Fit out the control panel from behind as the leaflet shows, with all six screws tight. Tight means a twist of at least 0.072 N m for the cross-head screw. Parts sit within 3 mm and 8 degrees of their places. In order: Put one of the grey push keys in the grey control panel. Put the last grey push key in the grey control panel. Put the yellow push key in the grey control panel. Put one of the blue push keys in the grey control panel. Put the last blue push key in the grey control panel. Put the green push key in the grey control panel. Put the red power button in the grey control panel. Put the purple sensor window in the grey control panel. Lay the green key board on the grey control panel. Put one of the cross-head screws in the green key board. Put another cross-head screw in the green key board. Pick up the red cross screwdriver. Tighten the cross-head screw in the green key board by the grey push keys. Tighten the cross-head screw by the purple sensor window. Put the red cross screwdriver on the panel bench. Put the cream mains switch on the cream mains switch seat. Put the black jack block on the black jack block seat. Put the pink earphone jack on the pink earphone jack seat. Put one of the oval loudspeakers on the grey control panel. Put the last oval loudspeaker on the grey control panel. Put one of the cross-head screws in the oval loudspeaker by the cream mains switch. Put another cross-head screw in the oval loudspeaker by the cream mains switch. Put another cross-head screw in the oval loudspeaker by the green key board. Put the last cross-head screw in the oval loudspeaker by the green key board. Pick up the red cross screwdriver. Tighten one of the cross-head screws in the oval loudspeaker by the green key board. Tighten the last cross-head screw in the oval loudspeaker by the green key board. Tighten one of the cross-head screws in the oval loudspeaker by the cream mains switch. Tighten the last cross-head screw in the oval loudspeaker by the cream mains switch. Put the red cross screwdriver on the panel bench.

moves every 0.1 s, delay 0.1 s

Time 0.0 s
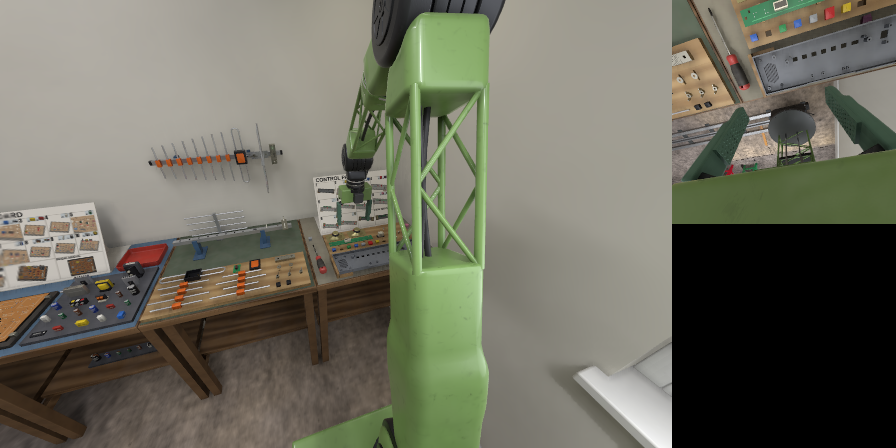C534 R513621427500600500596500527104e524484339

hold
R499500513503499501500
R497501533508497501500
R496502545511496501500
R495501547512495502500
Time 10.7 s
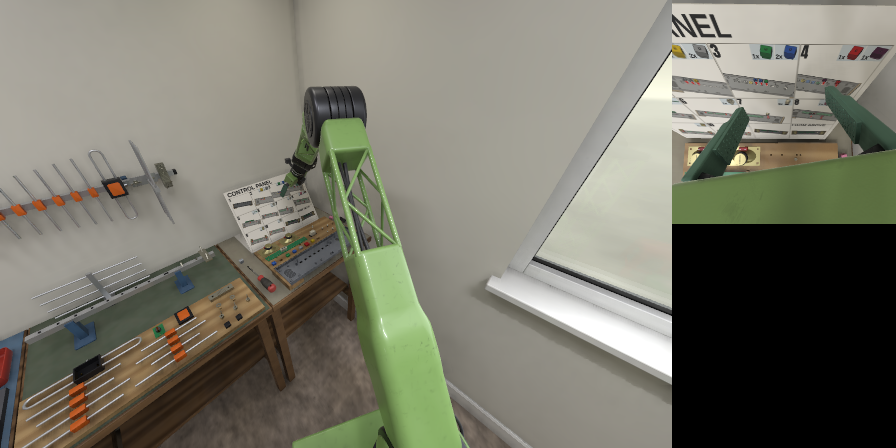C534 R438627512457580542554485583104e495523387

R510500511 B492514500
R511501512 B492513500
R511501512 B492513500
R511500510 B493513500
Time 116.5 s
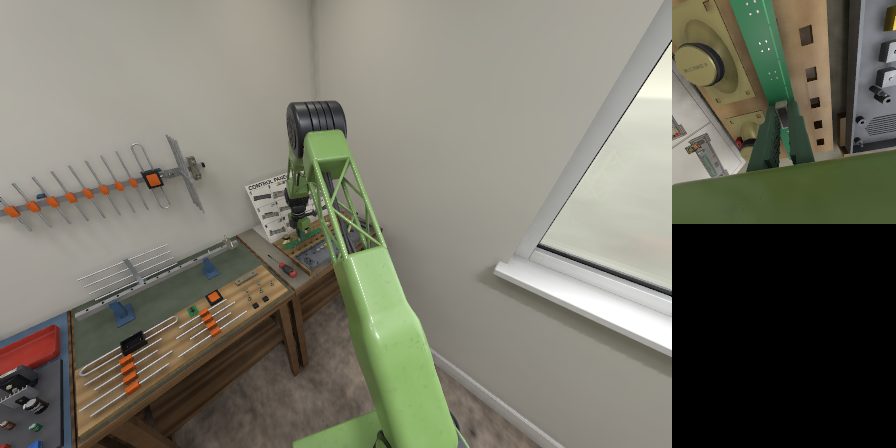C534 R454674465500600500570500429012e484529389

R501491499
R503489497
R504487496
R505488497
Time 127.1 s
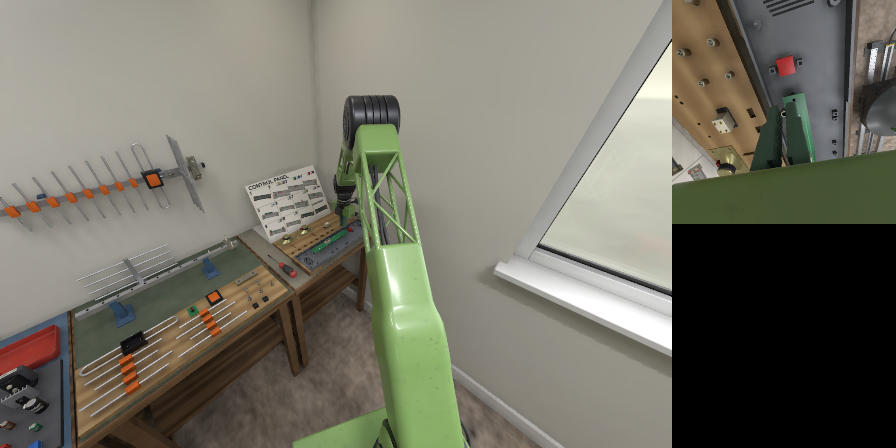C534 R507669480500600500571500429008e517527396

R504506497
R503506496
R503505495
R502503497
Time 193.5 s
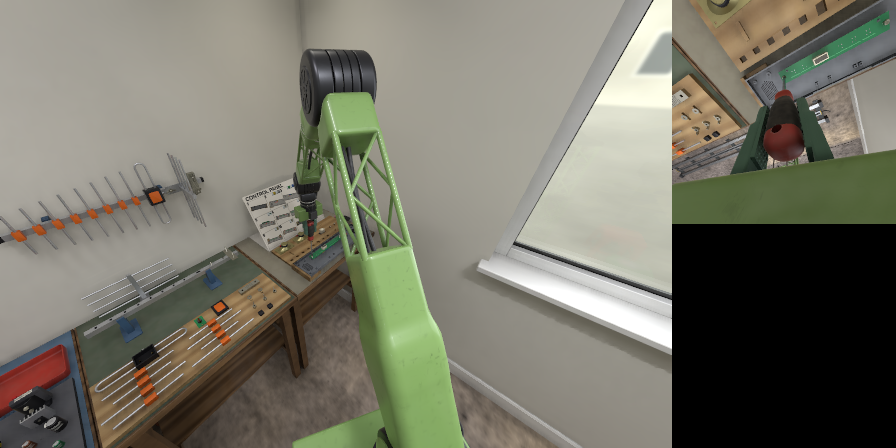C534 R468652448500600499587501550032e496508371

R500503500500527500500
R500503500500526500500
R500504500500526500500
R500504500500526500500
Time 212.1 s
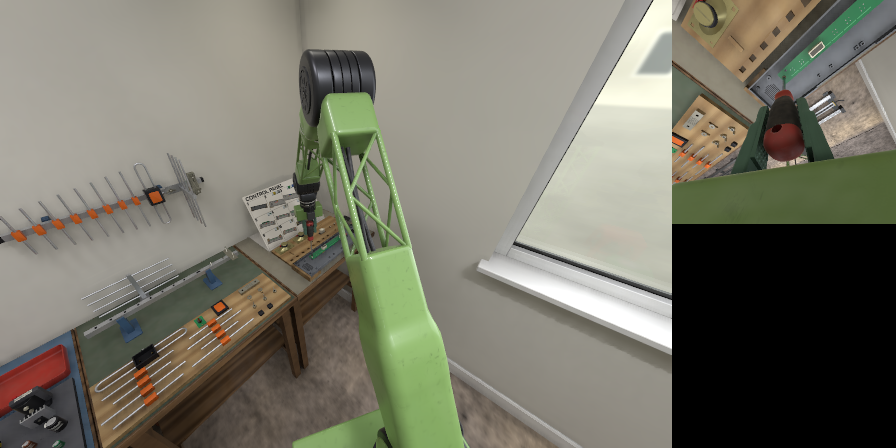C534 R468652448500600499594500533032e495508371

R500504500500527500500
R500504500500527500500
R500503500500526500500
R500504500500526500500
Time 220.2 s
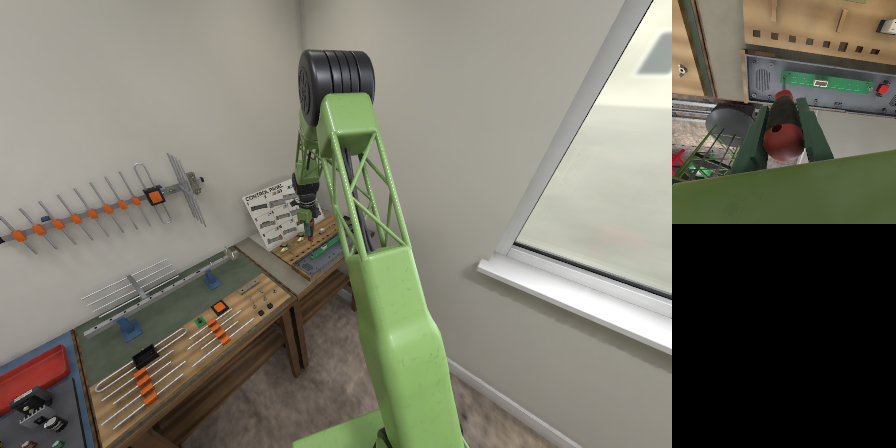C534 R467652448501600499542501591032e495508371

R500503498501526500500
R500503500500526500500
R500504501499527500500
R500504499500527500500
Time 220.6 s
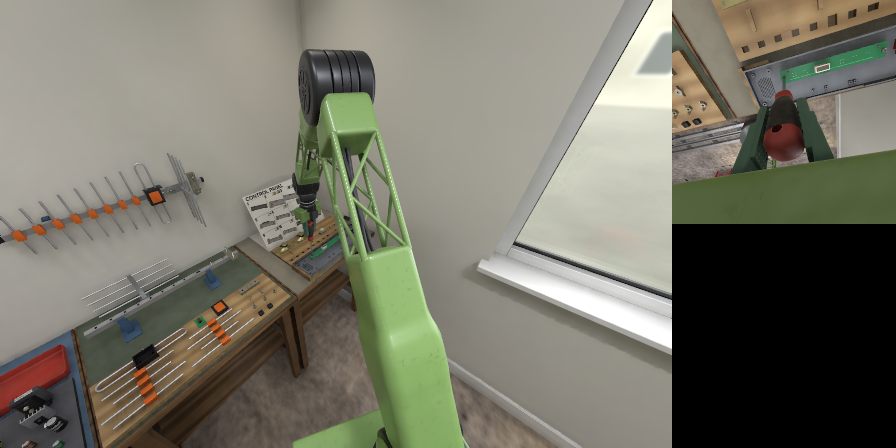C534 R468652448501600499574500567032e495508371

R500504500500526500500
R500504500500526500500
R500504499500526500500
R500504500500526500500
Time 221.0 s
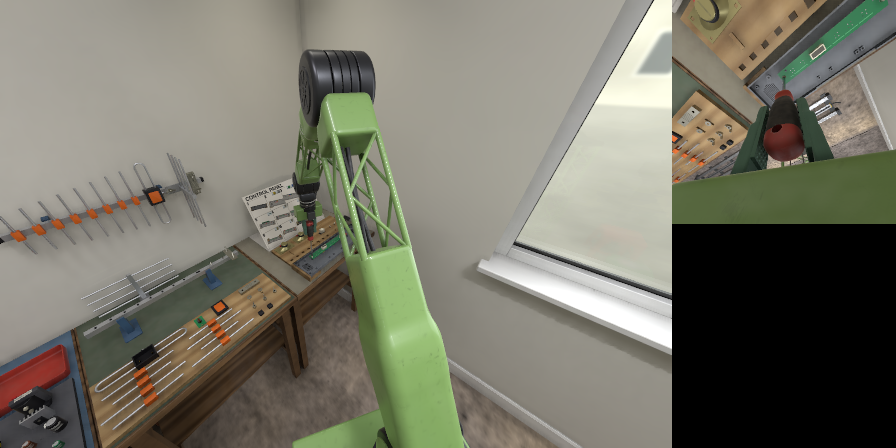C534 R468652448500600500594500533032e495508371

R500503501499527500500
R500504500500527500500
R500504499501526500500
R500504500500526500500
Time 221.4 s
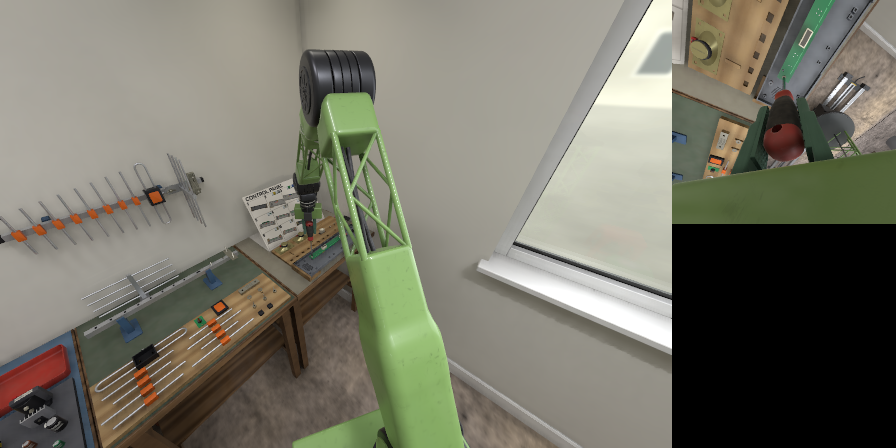C534 R468652448500600499600500494032e495508371

R500504500500527500500
R500503500500527500500
R500504500500526500500
R500504500500526500500
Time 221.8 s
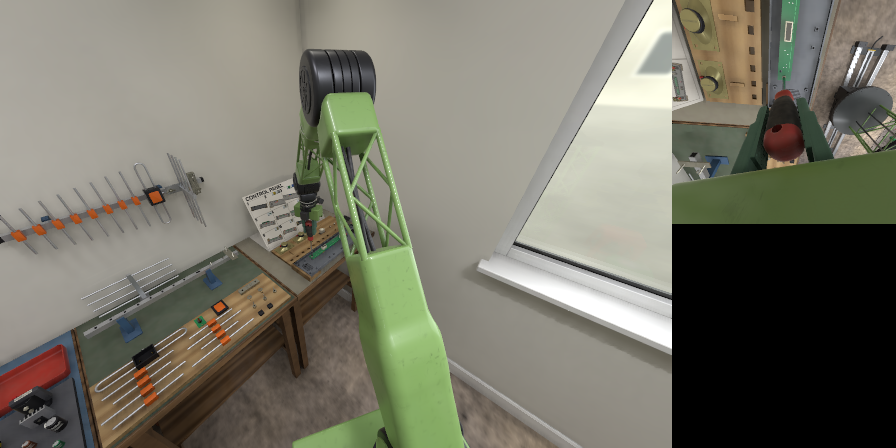C534 R468652448500600499589500455032e496508371

R500504500500526500500
R500504500500526500500
R500503500500527500500
R500504500500527500500
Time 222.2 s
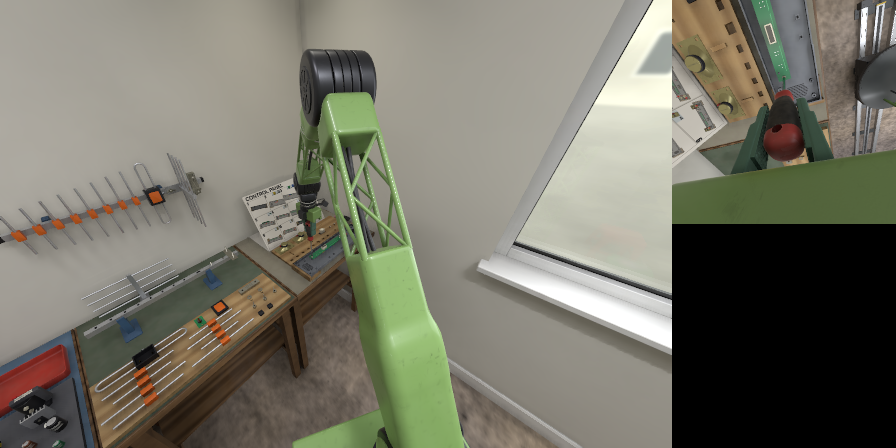C534 R468652448499600500565500424032e496508371

R500504500500526500500
R500504500500526500500
R500503500500526500500
R500504500500526500500
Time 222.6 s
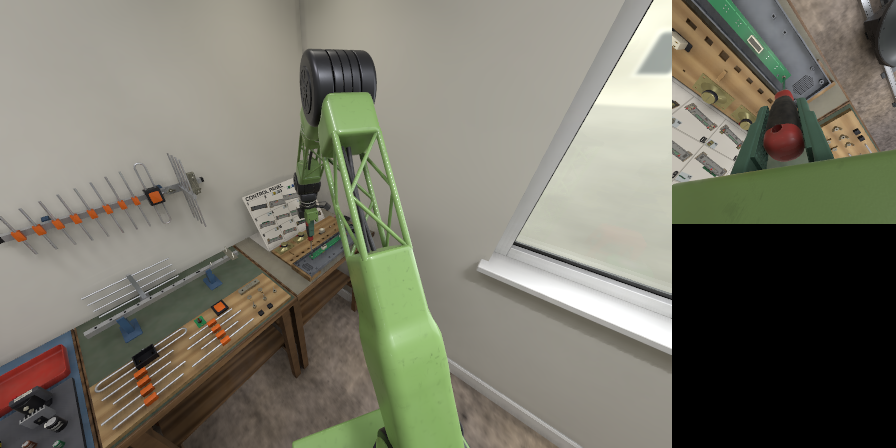C534 R468652448499600500530500405032e496508371

R500504500500526500500
R499504500500527499500
R499504500500527499500
R500502500500522500500
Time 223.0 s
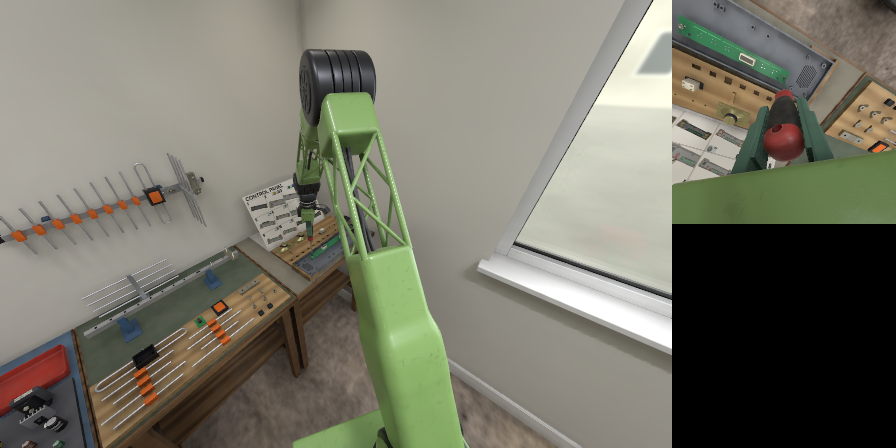C534 R468652448500600500490500401032e495508371

R501499499
R500499499500500500500
R500499500500496500500
R500499499500496500500
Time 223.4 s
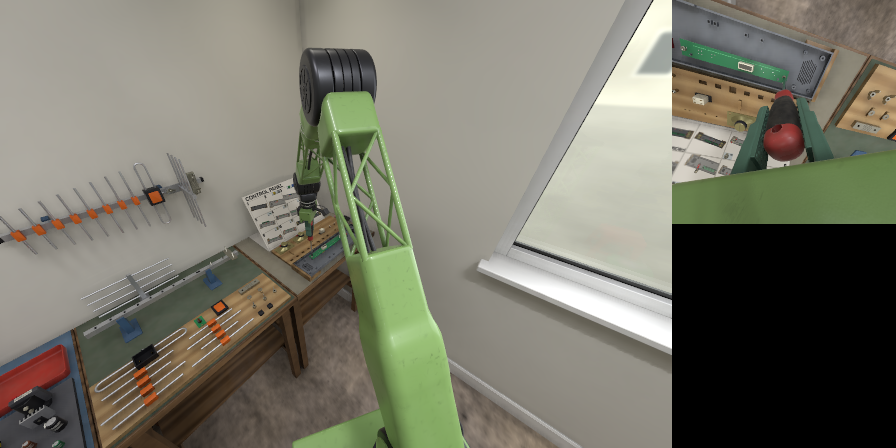C534 R468652447500600500484500401032e496507370

R500498499
R500497499
R500498500
R500498500
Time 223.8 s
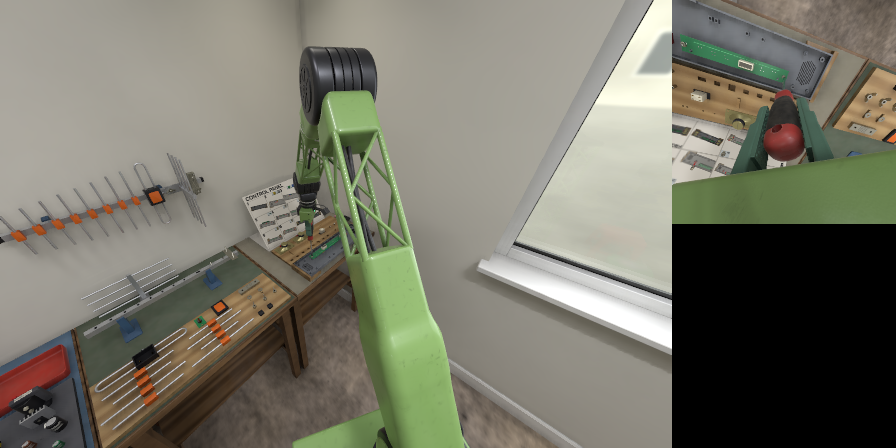C534 R468651447500600500486500401032e496507370

hold
hold
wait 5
R500500500500488500500
R500500500500471500500
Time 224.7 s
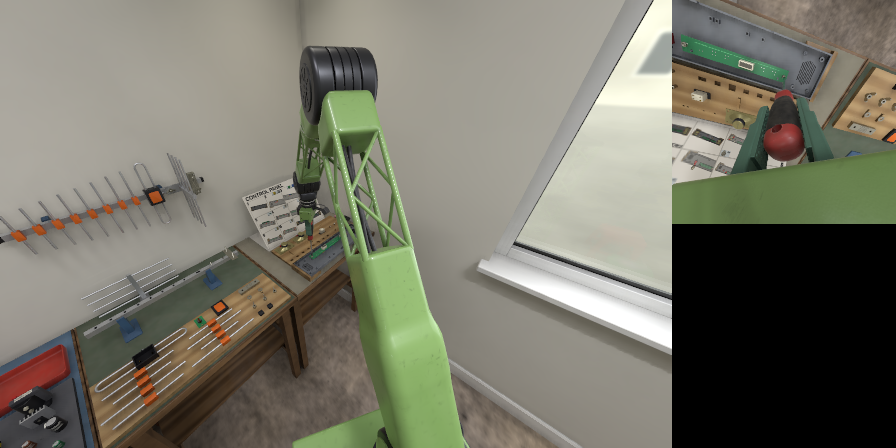C534 R468651447500600500488500401032e496507369

R500499500500463500500
R500499501499461500500
R500500501499461500500
R499501500500461500500
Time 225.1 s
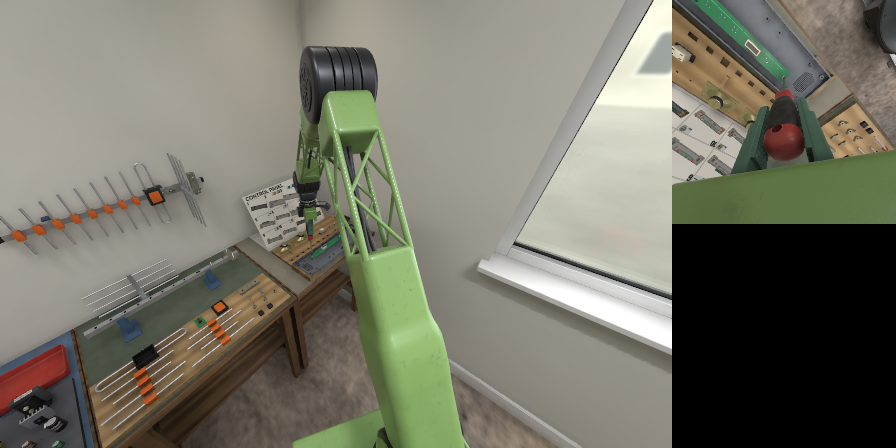C534 R468651447500600499543499410032e496507370

R499499500500461500500
R500499500500460500500
R502500500500460501500
R501500499500461501500
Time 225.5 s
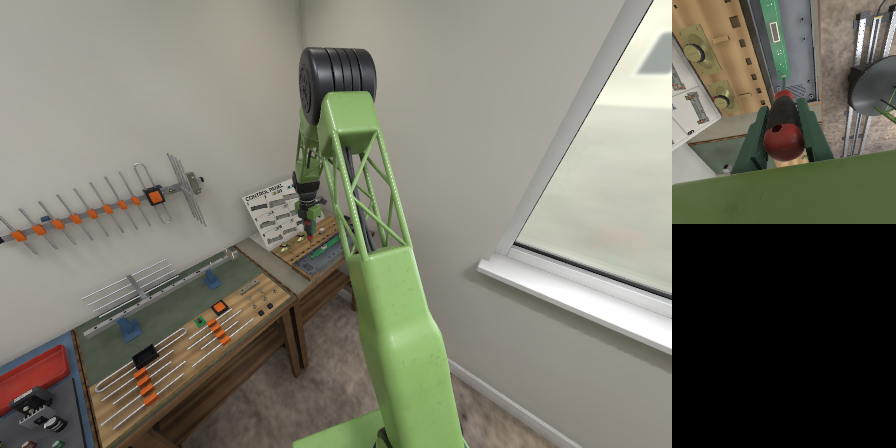C534 R468651447500600499587500452032e496507370

R500500500500461500500
R500500500500461500500
R500499500500461500500
R500499500500460500500
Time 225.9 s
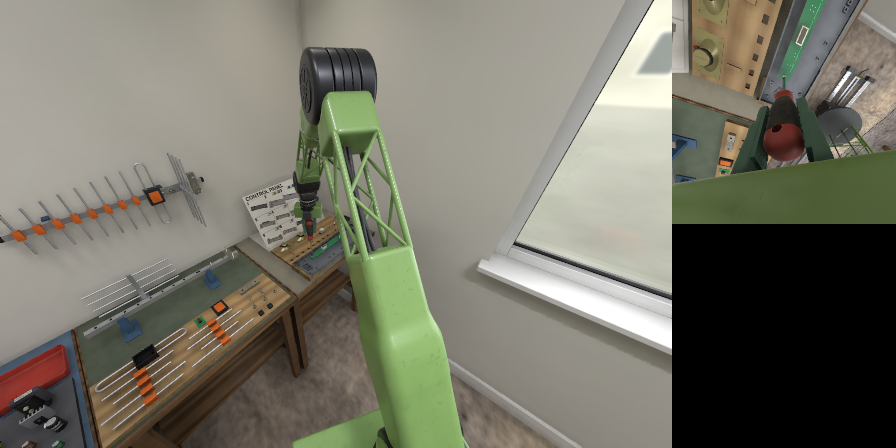C534 R468651447500600499600500502032e496507370

R500500500500460500500
R500500500500460500500
R500500500500460500500
R500500500500460500500
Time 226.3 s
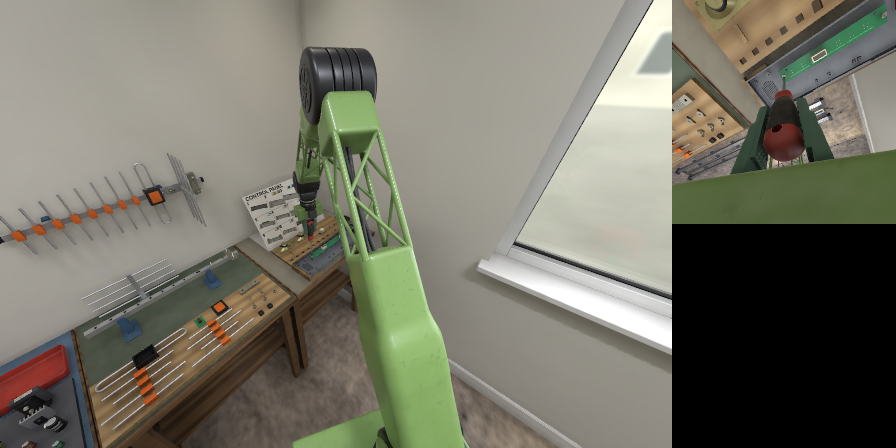C534 R468651447500600499575500566032e496507370

R500500500500460500500
R500499500500460500500
R500500500500462500500
R500500500500475500500
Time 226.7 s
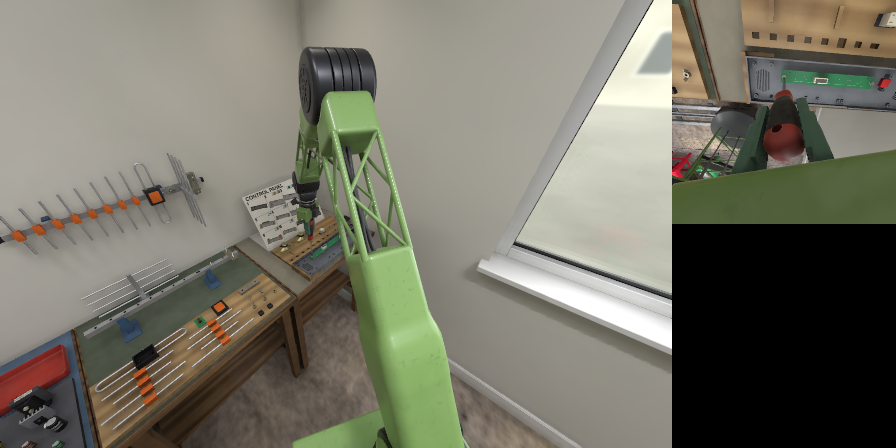C534 R468651447501600499523500597032e496507370

R500500500500490500500
hold
hold
hold
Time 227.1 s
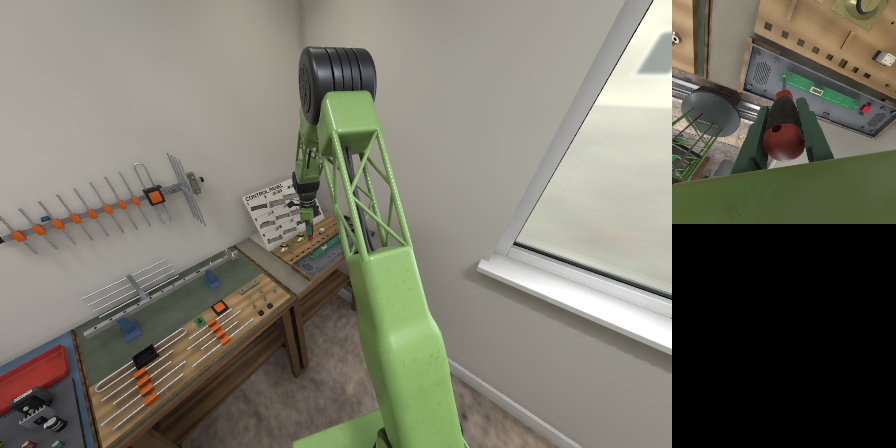C534 R468651447501600499507500600032e496507370

hold
hold
hold
hold
R500500501
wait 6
R499501500
hold
R500502500
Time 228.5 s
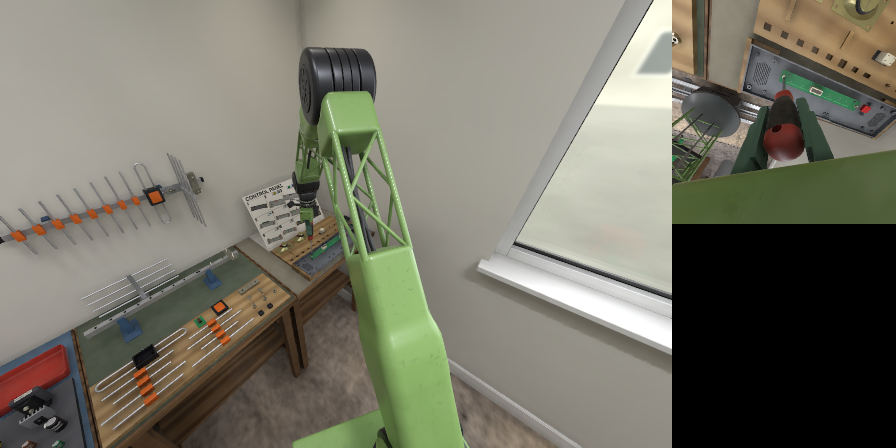C534 R468651447501600499508500600032e495507370

R501502500
R500502500
R500502500
R500502500
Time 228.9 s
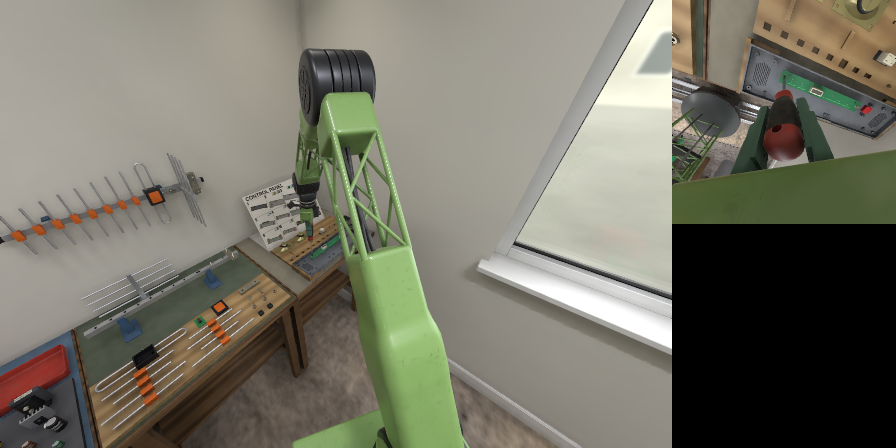C534 R468652448501600499508500600032e495508370

R500503500
hold
R500502500
hold
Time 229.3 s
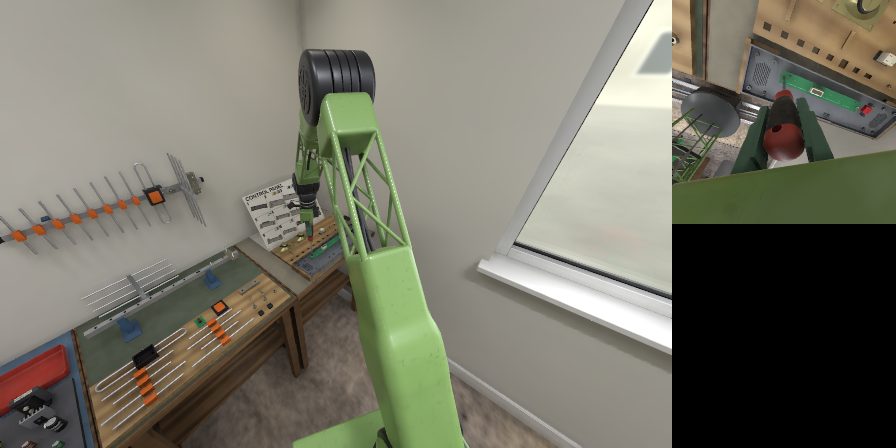C534 R468652448501600500508500600032e495508371

hold
R500502500
R500503500
hold
R500504500500504500500
R500504500500514500500
R500504500500523500500
R500504500500526500500
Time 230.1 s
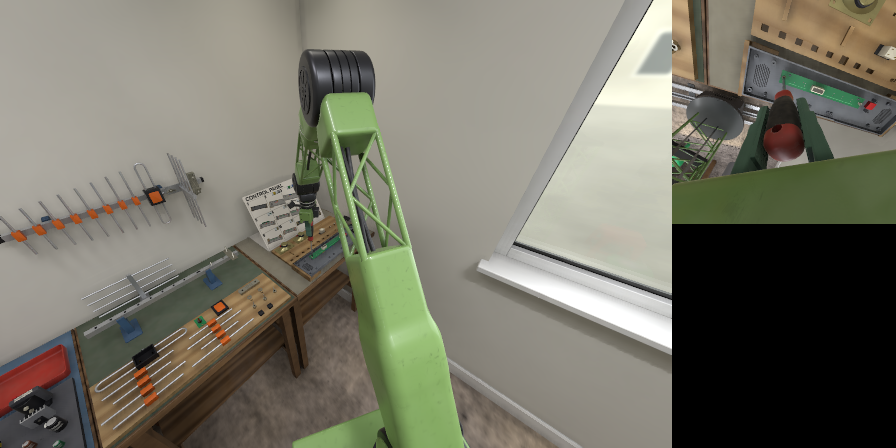C534 R468652448501600500517500599032e495508371

R500503500500526500500
R500503500500526500500
R500504500500526500500
R500504500500526500500
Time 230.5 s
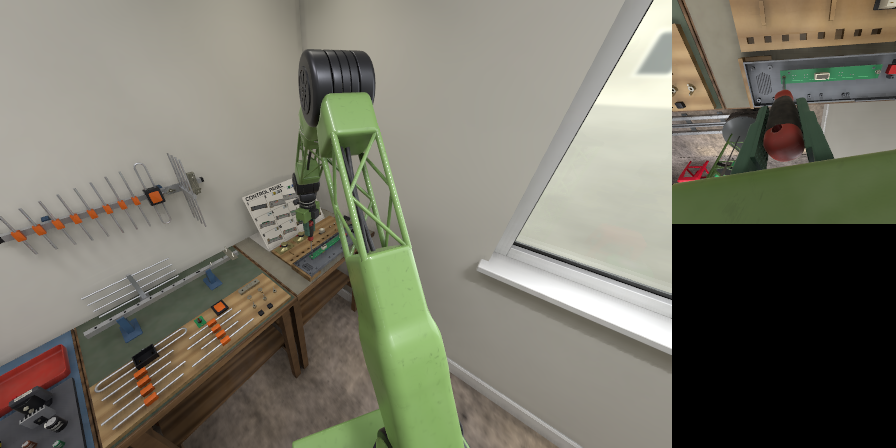C534 R468652448501600499558500581032e495508371

R500504500500526500500
R500503500500527500500
R500504500500527500500
R500504500500526500500
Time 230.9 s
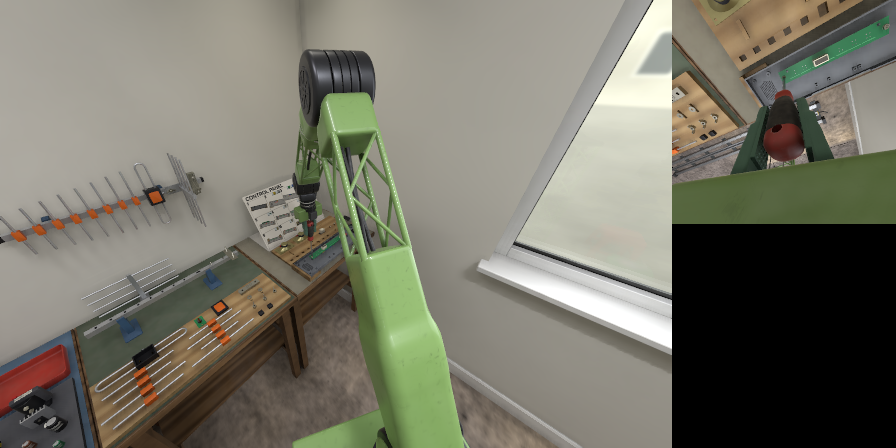C534 R468652448500600499585500552032e495508371

R500504500500526500500
R500503500500526500500
R500503500500526500500
R500504500500527500500
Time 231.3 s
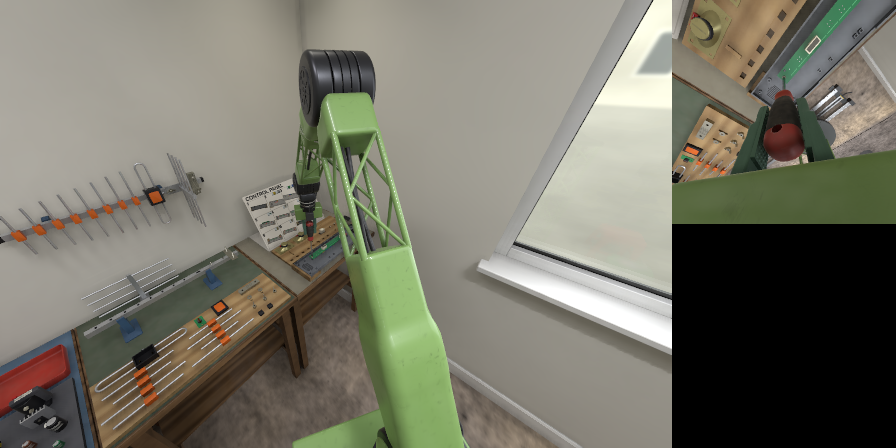C534 R468652448500600499599500515032e495508371

R500504500500527500500
R500504500500526500500
R500504500500526500500
R500504500500526500500
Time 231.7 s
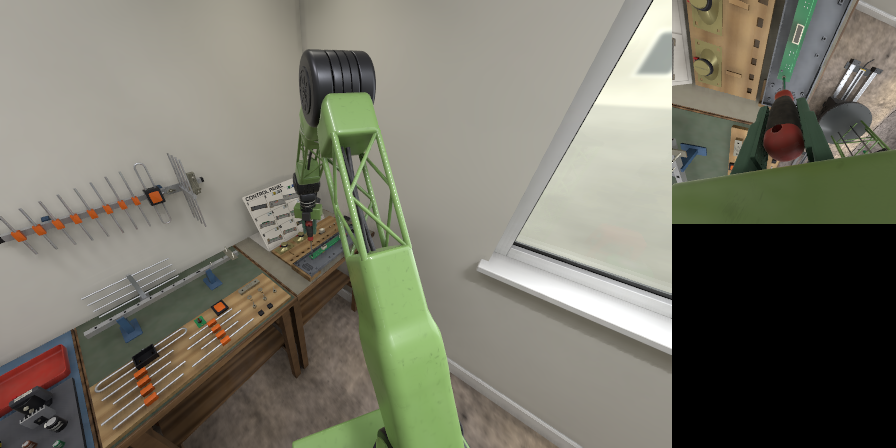C534 R468652448500600499598500480032e495508371

R500503500500526500500
R500504500500526500500
R500504500500527500500
R500504500500527500500
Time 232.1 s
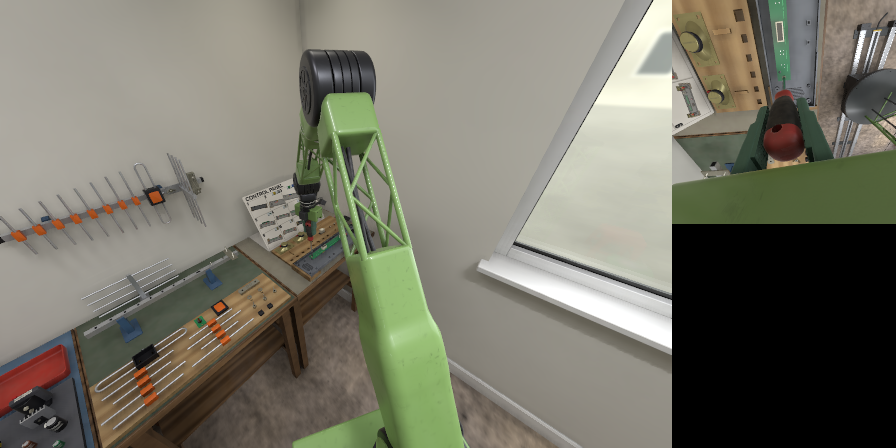C534 R468652448500600499579500439032e496508371

R500503500500526500500
R500504500500526500500
R500504500500526500500
R500504500500526500500
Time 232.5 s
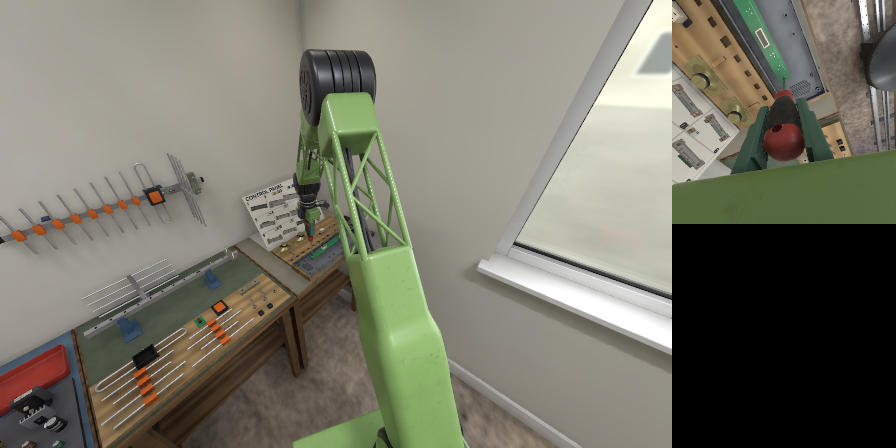C534 R468652448500600500549500413032e496508371

R500504500500526500500
R500503500500527500500
R500504500500527500500
R500504500500526500500
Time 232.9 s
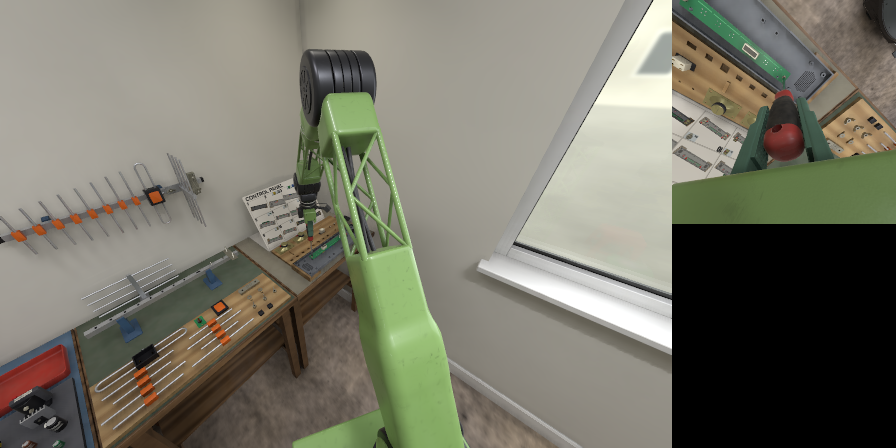C534 R468652448499600500511500401032e496508371

R500502500500521500500
R500499500
R500499500500500500500
R500499500500496500500
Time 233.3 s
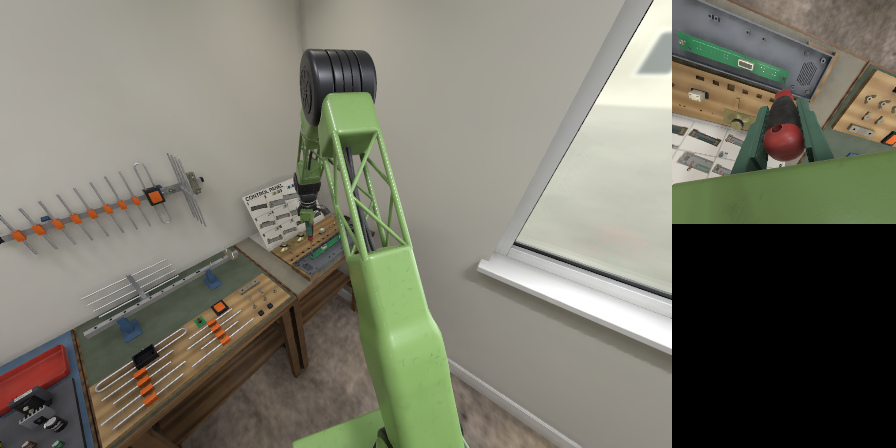C534 R468652448499600500488500401032e496507370

R500499500500496500500
R500498500
R500498500500499500500
R500498500
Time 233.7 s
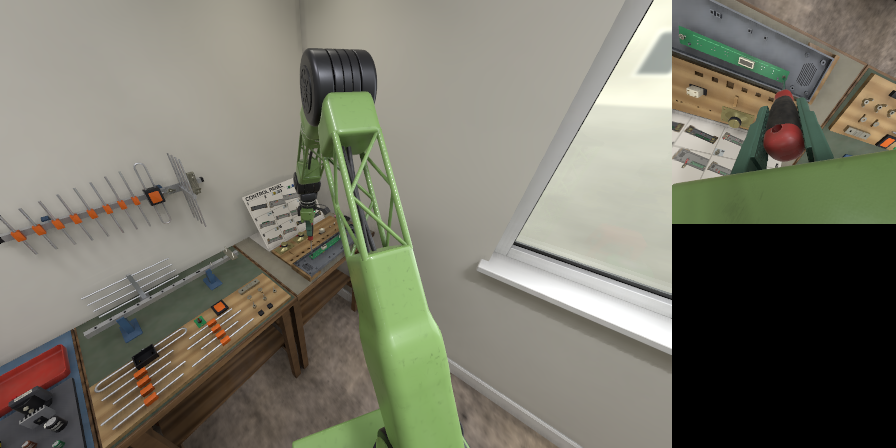C534 R468652448499600500492500400032e496507370

R500498500
R500498500
hold
hold
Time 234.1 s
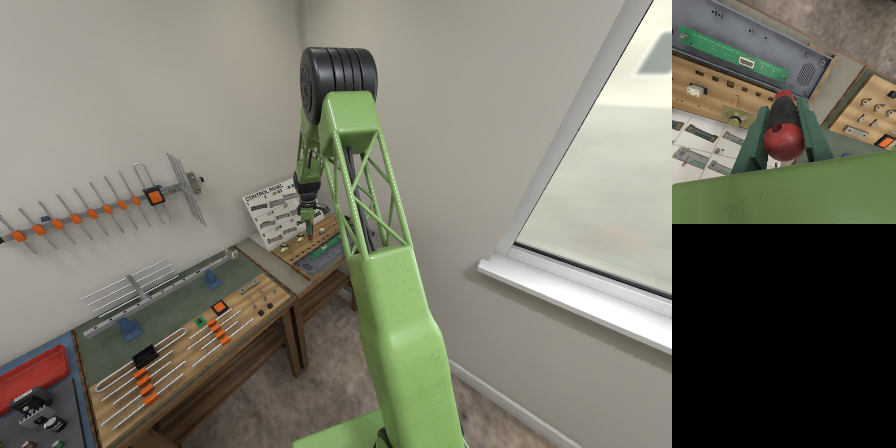C534 R468651448499600500493500400032e496507370

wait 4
R500500500500499500500
R500500500500486500500
R500499500500470500500
R500499500500463500500
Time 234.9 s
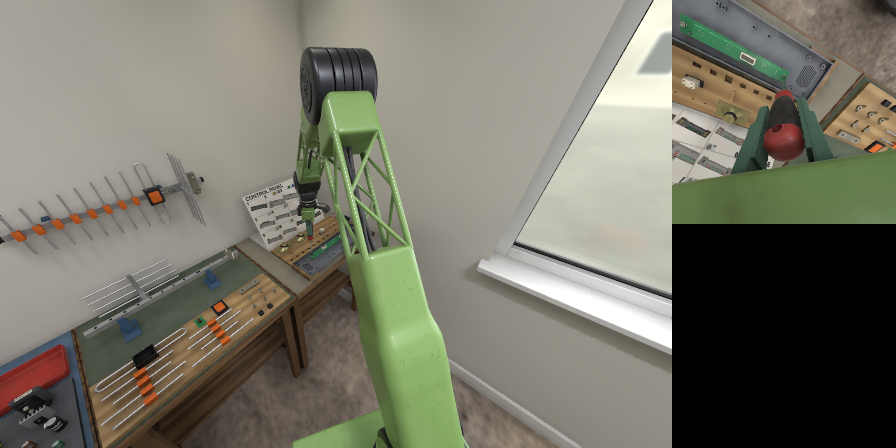C534 R468651448500600500516500401032e496507370

R500500500500461500500
R499500500500461500500
R499500499500461500500
R500500499500461500500
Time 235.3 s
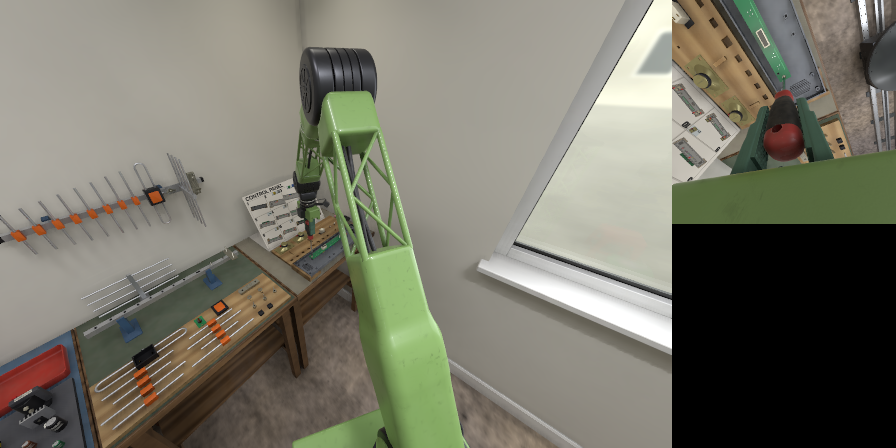C534 R468651447500600499569500428032e496507370

R500500500500461500500
R500500500500460500500
R500500499500460500500
R500499501499461500500
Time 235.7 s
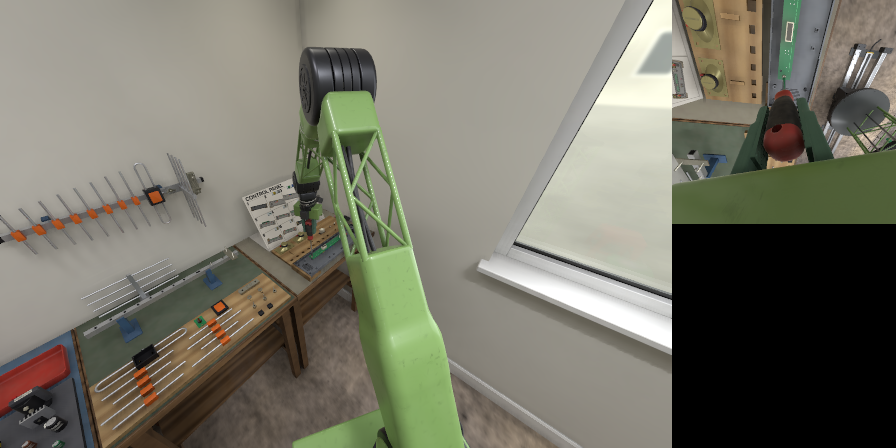C534 R468651447500600500598500481032e496507370

R500499501499461500500
R502500500500461501500
R502500499500460501500
R500500500500460500500
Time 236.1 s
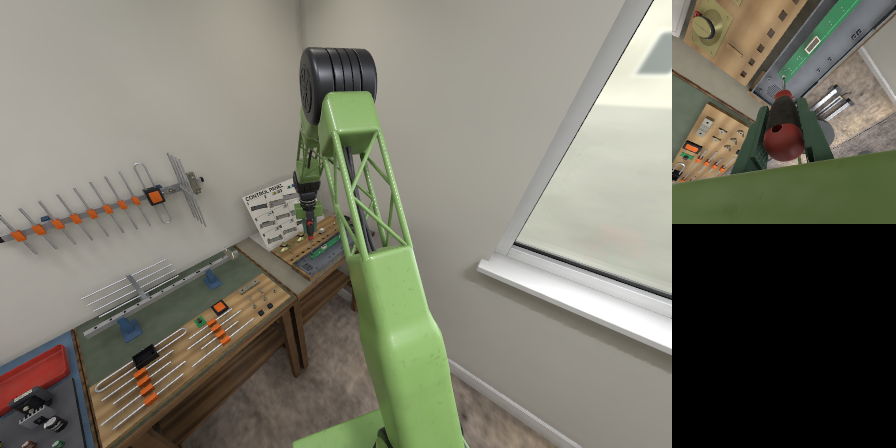C534 R468651447500600499591501541032e496507370

R499500500500460500500
R500499500500460500500
R500499500500460500500
R500500500500460500500
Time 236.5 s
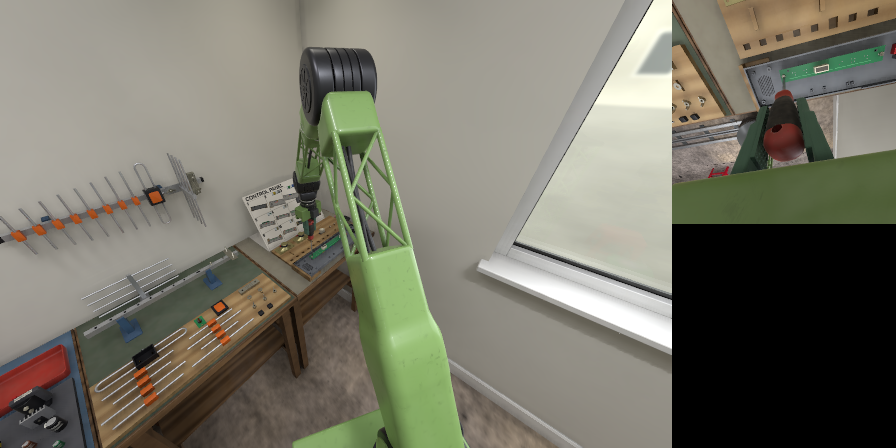C534 R468651447500600499550501586032e496507370

R500500500500461500500
R500500500500463500500
R500500500500476500500
R500500500500491500500
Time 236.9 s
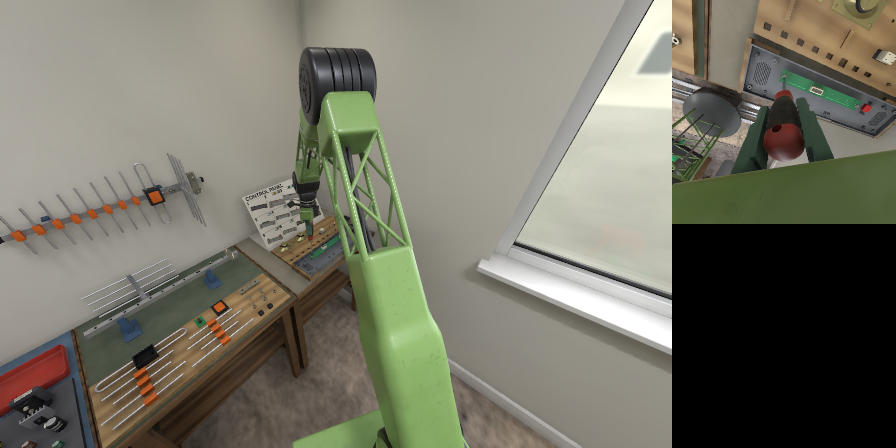C534 R468651447501600499502501600032e496507370

hold
hold
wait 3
R500501500
R500502501
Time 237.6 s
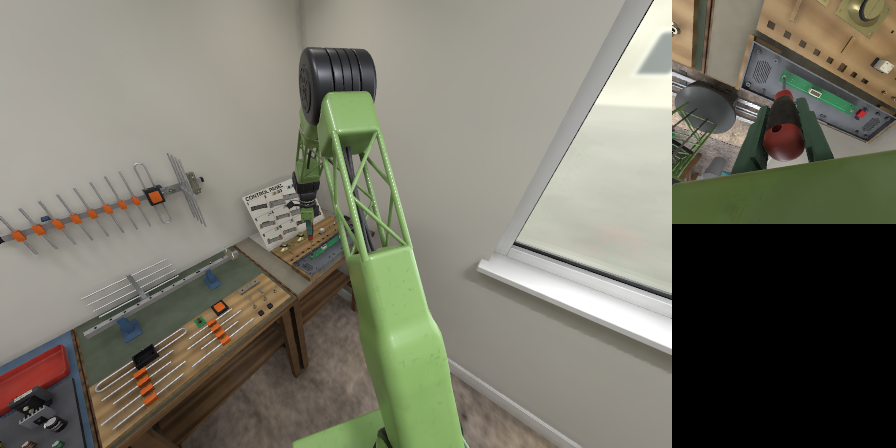C534 R468651447501600499500501600032e495507370

R500502501
R500502500
R500502499
R500502500
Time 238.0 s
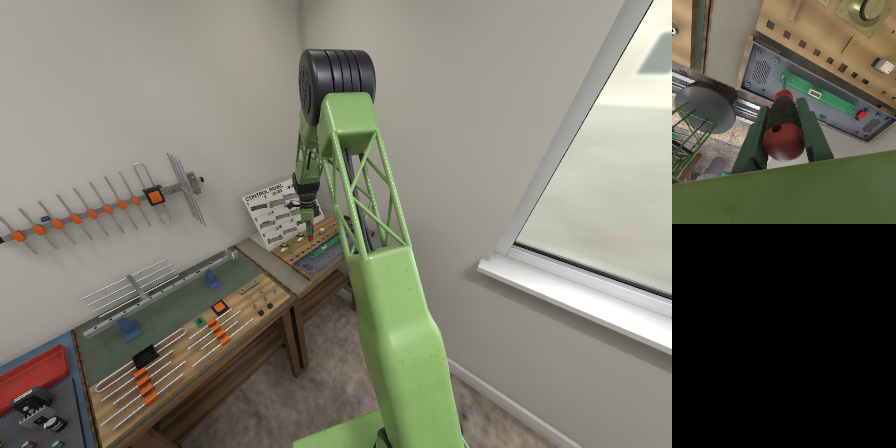C534 R468652448501600499501501600032e495508370

R500503500
hold
R500502500
hold
hold
R500503500
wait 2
R500504500500501500500
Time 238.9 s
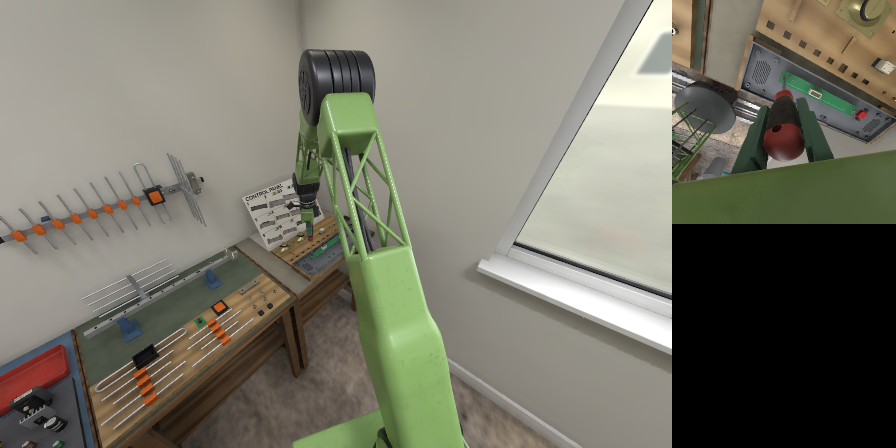C534 R468652448501600499501501600032e495508371

R500504500500510500500
R501504500500520500500
R501503500500525500500
R501503500500526500500
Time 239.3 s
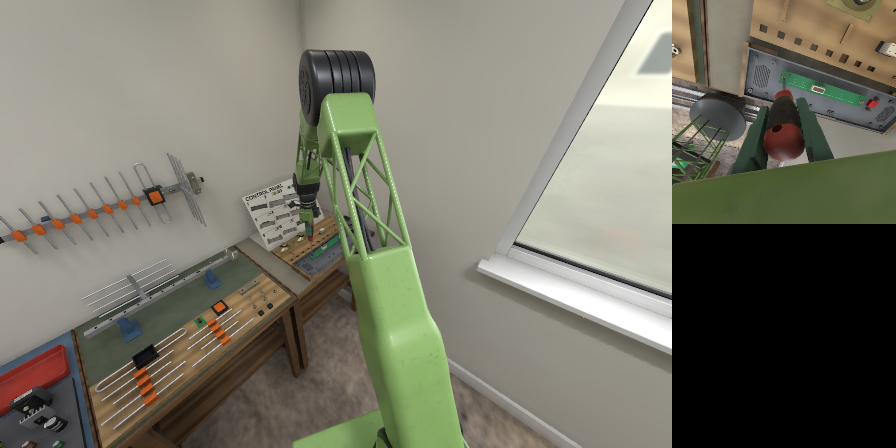C534 R468652448500600499526501597032e495508371

R499503500500526499500
R499503500500527499500
R500504500500527500500
R500504500500526500500
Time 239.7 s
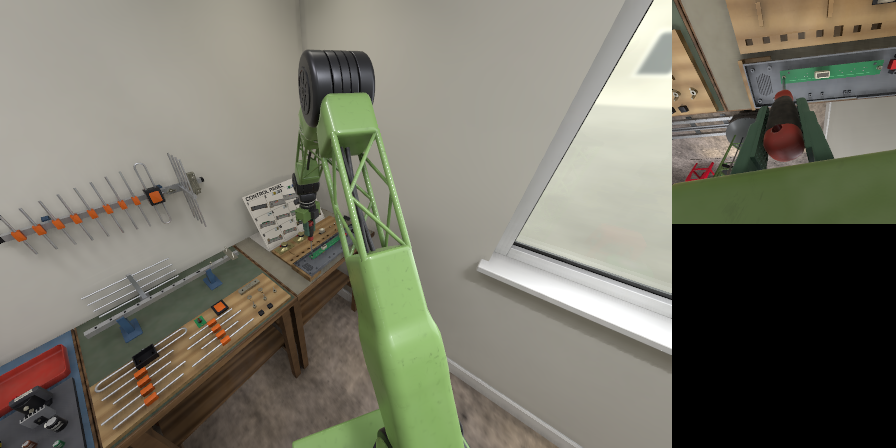C534 R468652448500600499562500579032e495508371

R500503500500526500500
R501504500500526500500
R500504500500526500500
R499504500500526499500
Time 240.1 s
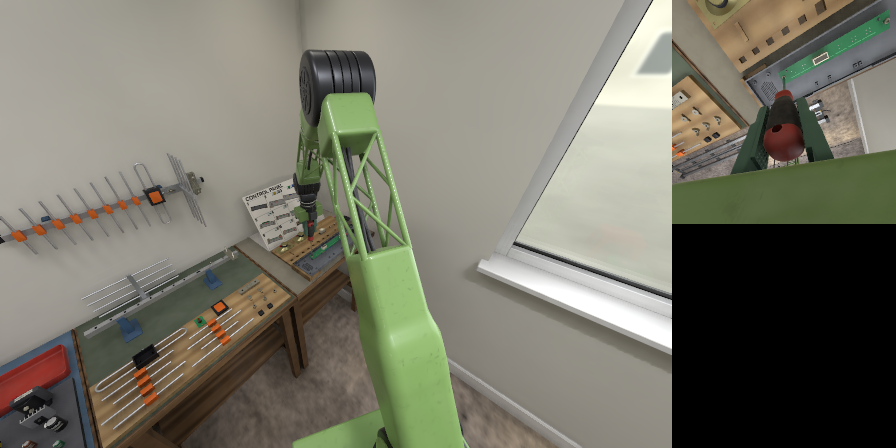C534 R468652448500600499587501549032e495508371

R499504500500526499500
R500503500500527500500
R501503500500527501500
R500504500500526500500
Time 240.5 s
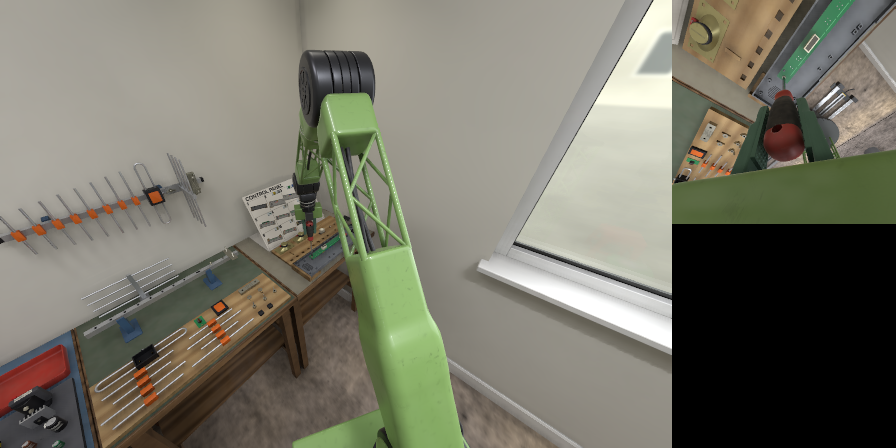C534 R468652448500600499599500510032e496508371

R500504500500526500500
R500504500500526500500
R500504500500526500500
R500503500500526500500
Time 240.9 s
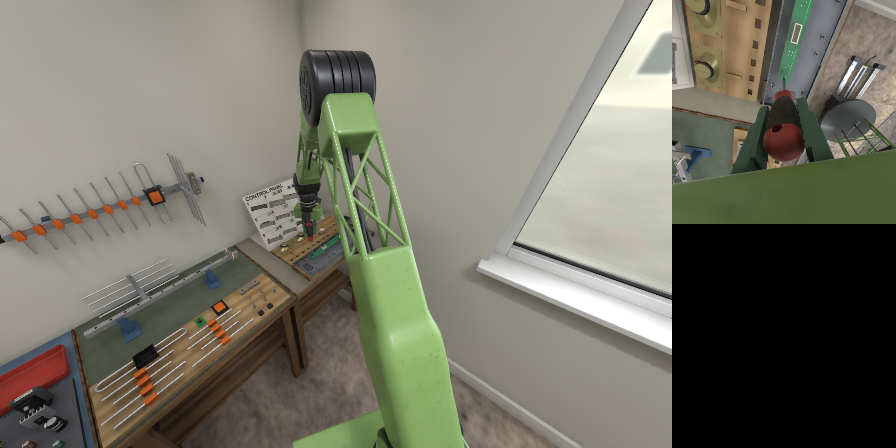C534 R468652448500600499596500471032e496508371

R500504500500526500500
R500504500500527500500
R499504500500527499500
R500503500500526500500
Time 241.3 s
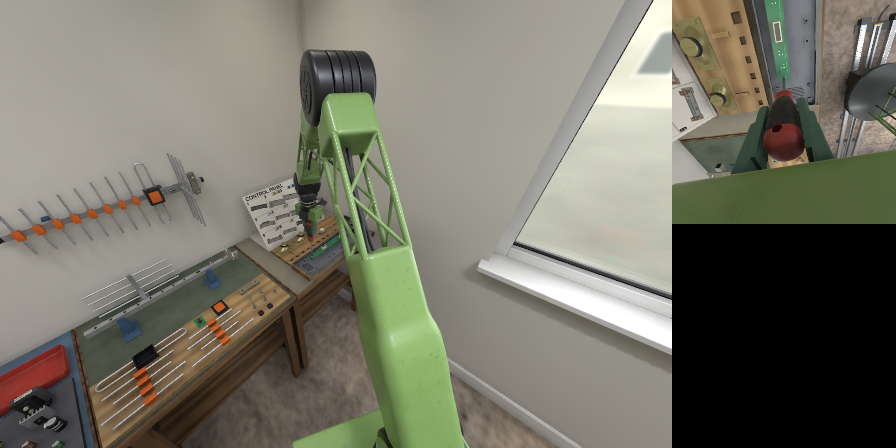C534 R468652448500600499576500436032e495508371

R500504500500526500500
R500504500500526500500
R499503500500526499500
R500504500500526500500
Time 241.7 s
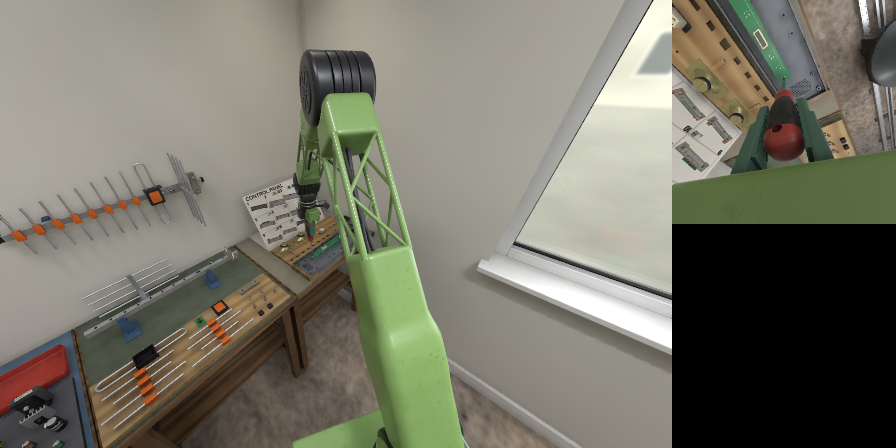C534 R468652448500600499546499411032e495508371

R500504500500526500500
R500504500500527500500
R500503500500527500500
R500503500500525500500
